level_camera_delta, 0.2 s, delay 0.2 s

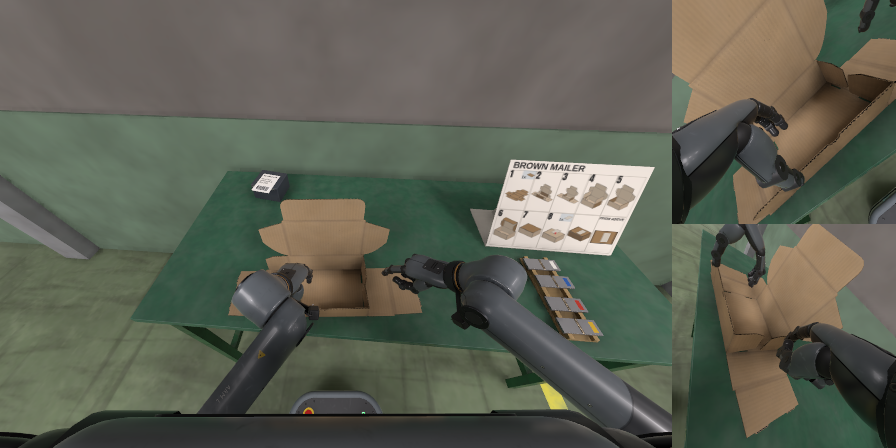R 185 546 262, -8 99 8, -71 -11 70, 0, tips 36 77 95, 30 111 120, 6 40 65, -13 38 60. L -92 560 249, 0 100 -4, -17 -4 -98, 70, tips 17 -3 123, 28 -90 125, 6 -90 125, -16 -90 121. Base. Head 0 49. Camera 667, 0 75 66, 100 0 0

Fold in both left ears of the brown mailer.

R500500500t501499500i500500500m500500500r500500500 L461500512504529499499t500500500i500500500m500500500r500500500 B500500500 E499500
